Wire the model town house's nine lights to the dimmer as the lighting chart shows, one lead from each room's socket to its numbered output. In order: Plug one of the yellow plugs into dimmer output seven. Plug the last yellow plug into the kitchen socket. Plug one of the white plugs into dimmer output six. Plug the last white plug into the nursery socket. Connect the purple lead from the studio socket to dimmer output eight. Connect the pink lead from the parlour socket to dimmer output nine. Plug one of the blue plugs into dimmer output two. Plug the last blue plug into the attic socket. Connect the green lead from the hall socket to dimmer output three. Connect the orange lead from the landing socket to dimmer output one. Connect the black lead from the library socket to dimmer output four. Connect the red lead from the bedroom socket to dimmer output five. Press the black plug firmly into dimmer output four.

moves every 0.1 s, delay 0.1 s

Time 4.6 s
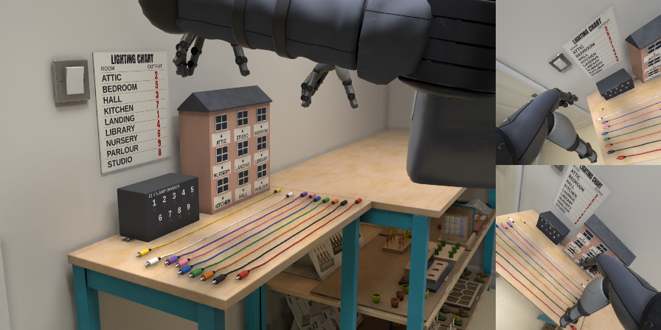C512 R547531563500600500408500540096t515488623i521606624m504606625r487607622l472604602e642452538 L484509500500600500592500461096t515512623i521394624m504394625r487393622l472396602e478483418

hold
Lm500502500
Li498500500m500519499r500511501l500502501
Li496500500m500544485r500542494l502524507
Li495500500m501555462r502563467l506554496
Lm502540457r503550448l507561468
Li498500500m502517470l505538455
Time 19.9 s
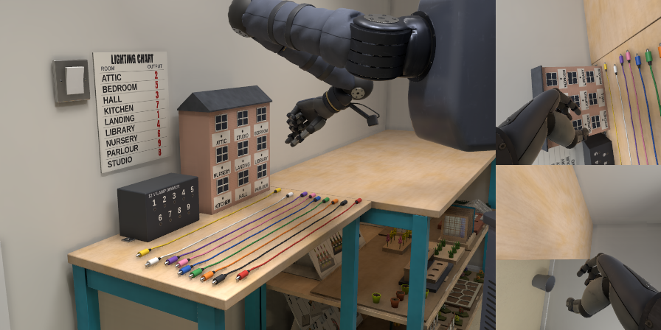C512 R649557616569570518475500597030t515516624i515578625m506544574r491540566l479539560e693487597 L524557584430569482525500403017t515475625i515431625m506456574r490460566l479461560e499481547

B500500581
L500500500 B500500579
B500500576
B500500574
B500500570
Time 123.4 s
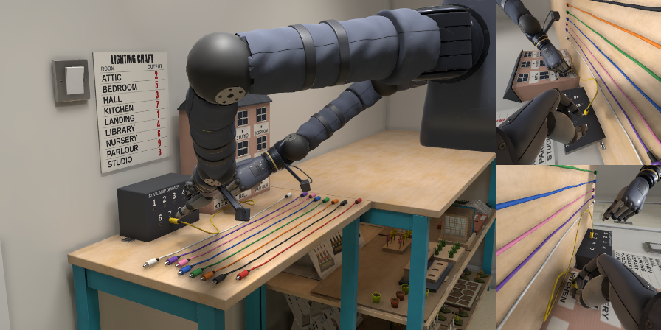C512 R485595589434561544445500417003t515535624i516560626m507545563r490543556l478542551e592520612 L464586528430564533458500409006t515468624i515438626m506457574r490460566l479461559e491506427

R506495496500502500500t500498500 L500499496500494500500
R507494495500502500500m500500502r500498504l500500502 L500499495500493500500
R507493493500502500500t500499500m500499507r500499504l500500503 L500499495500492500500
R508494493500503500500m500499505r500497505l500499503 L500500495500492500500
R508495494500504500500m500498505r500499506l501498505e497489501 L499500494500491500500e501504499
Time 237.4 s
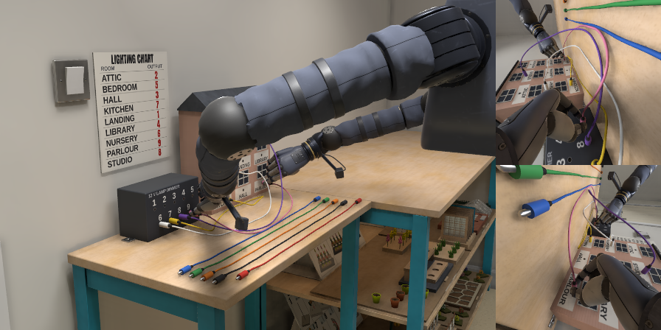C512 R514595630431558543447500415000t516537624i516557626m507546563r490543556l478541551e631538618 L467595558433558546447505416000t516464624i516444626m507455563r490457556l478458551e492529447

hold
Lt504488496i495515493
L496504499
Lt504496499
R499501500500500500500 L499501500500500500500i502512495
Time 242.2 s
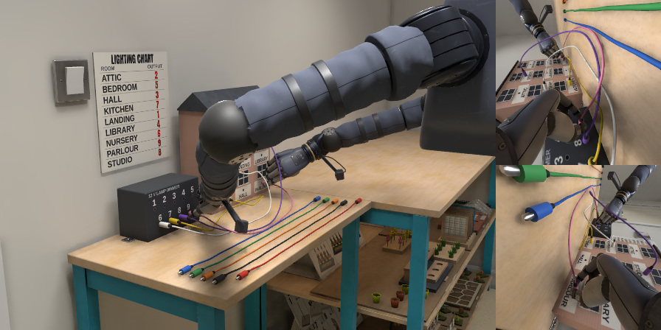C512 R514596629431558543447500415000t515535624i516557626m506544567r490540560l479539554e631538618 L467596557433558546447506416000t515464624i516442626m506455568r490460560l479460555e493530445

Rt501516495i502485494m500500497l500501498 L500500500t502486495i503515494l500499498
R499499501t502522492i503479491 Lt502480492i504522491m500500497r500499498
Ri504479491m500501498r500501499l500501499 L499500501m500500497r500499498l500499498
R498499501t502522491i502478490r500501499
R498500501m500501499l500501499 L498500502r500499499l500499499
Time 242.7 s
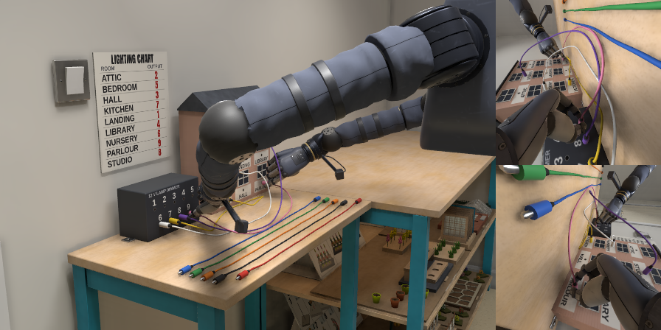C512 R514595630431558543447500415000t515536624i519556626m506545564r490541557l478541552e631538618 L467596557433558546447506416000t515464624i516443626m506455564r490459557l478459552e493530445

R497499502 L497500502
Rt504521492r499501499 L496500502
R496499502 Lt502480492m500500499r499499499
R495499503 L495500502
hold
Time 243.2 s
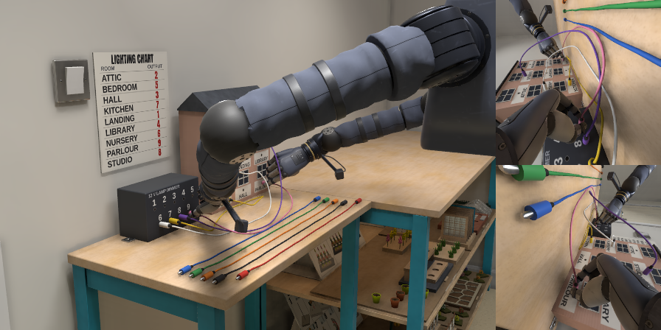C512 R514595630431558543447500415000t515536624i517556626m506545563r490543556l478542551e631538618 L467596557433558546447506416000t516464624i516443626m506455563r490458556l478458551e493530446

hold
L495500502
Rt504525490i504475488 L494500503t502476490i504525488
R495499504t504526489i504474487 L493499503t503475490i505526488
R494499505 Lt502475489
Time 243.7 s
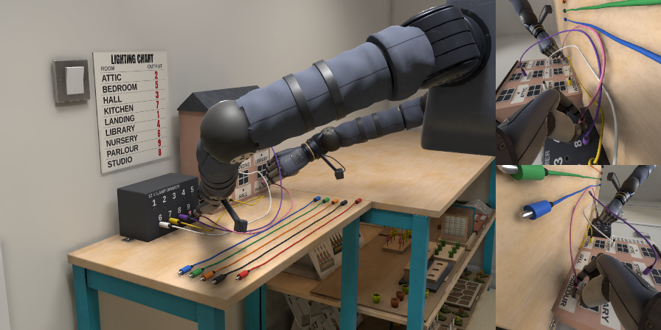C512 R514595630431558543447500415000t516536624i516556626m506545563r489543556l478542551e631538618 L467596558433558546446506416000t517464624i517443626m506455563r490457556l478458551e493530446

R494499505 L493499503
R494499506
R494499506 L492500503
R495499506 L492500502
R495499506 L492500502
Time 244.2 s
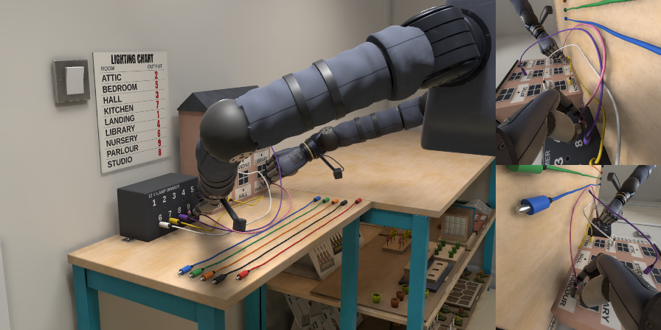C512 R513595630431558542448500415000t518536624i516556625m506545563r489543556l478542551e630539617 L466596558433558547446506416000t517463624i516443626m506455563r490457556l478458551e492530447

L491500502
hold
Rt501527488
hold
Lt500476490i505527487
Rt500525490i505475489 L493500502t499477491i505526488
R497499504t500523491i505477490 L494500501t499480492i504524490
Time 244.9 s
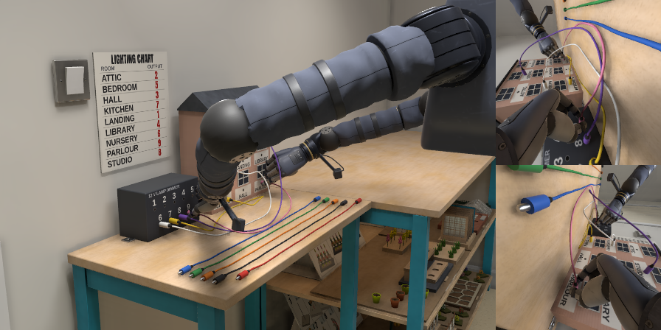C512 R513595630431559542448500415000t518536624i516556626m506545563r489543556l478542551e629539617 L466596558434558547446506416000t517463624i516443626m506455563r490457556l478458551e492530447

R498499503t499521492i504479491 L496500500t499481492i504522490
R499499502t500520492i504479491 L497500500t499482493i503521491
R500499501t500519493i504480492 L498500499t499483493
Ri504481492 Lt499483494i504520492
Lt499484494
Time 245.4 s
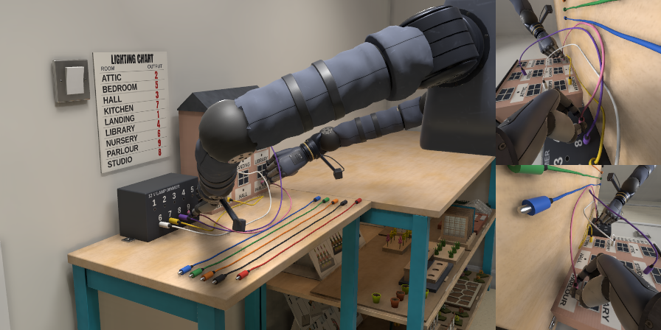C512 R513595630431558543447500415000t516536624i516556626m506545563r489543556l478542551e630538618 L466596558433558546446506416000t516463624i516443626m506455563r490457556l478458551e492530446

Rt500518494i501481492 Li501519492
Rt501515495i494485494
Rt504515495i496484493 Lt502485495
Rt505516494i502486494
Rt501515494i502489495
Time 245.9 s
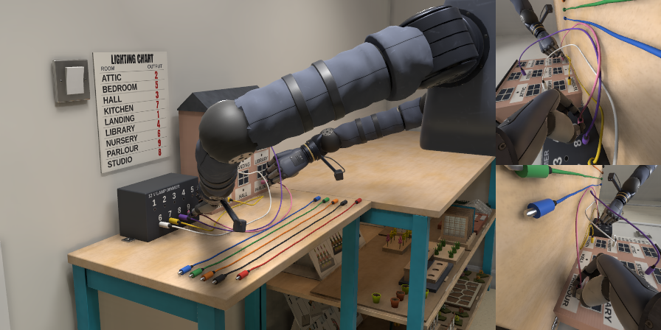C512 R513596630431559543447500415000t517539623i517551624m506545563r489543556l478542551e630539617 L466596558433558546447506416000t513463623i516443626m506455563r490457556l478458551e492530446

Rt499513495 Lt505484495i503518493
Rt498509497i501493497 Lt503489497i502513496
R499495502t499502499i500498499 L498499500t501497499i501504499
R500494501t500499500i500501500 L499499499t499501500i500499500
Rt500497500i500501500 L500498498t499502500i499498500
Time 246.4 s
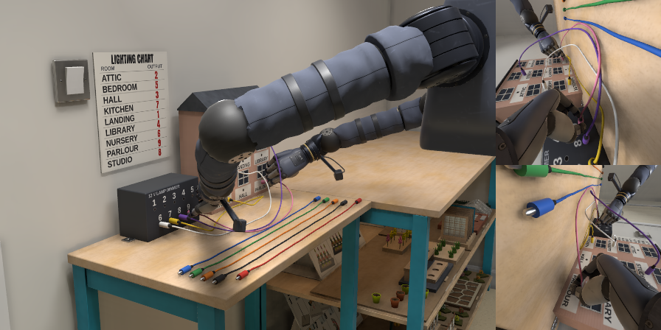C512 R513596630431559542447500415000t519541623i517551624m506545563r489543556l478542551e630539617 L466596558433558546447506416000t514464624i516442626m506455563r490457556l478458551e492530446

R501495500t500497500i500502500 L501498498t499503500i499498500
R503494498t499496500i499503500 L503497497t500503500i500499499
R504492497500501500500t499497500i499502499 L505495497500499500500t500501500
R507492496500502500500t499498500 L507493496
R509492495500502500500 L509492495500498500500i499499500m500500501r500500501
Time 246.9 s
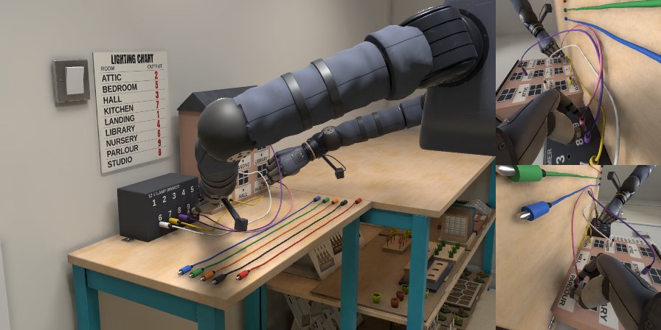C512 R514594630431558543447500415003t520534624i516557625m506545563r489543556l478542551e632537618 L467595557432558546447506415005t513467624i516439626m506455563r490457556l478458551e492529445

R509492494500502500500t499501500i500501500m500500501r500500501l500500501 L509491495500497500500t501500500i500499500m500500502r500503503l500500503
R508492493500503500500t497500500i499504501m500498504r500500503l500498504 L509491495500497500500i500499500m500501507r500502506l500501503
R507493493500503500500t497499500i499505501m500497505r500499503l500499503 L509491495500497500500t502501500m500501505r500501504l501502506
R506493491500503500500t497498501m500500505r500498506l501498505 L508493494500496500500m500502505r500500506l501501503
R503494487499503500500i500502501m500500503l500500503 L506494493500495500500m500501504l500500503
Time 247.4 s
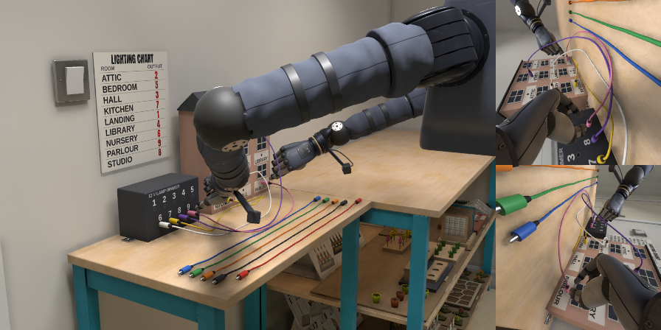C512 R519590627433558547442500418002t517534624i516559625m506543567r490542559l478540554e636528622 L472590554430558542452506413005t514467624i516438625m506457568r490460561l478460555e491524443

R504496490499505500500m500500502r500500504l500501503 L505496492499495500500r500500504l500500502e498493498
R509496497500507500500t500499500i500501500m500500502r500500502l500500502 L504496490499494500500
R513495500501510499500m500500502r500500502 L502495485500491500500m500499502
R513496495500513499500m500500502 L502495479500488500500l500501501
R513496493500515499500m500500502r500500502l501500501e487479500 L501496477499485500500m500499502
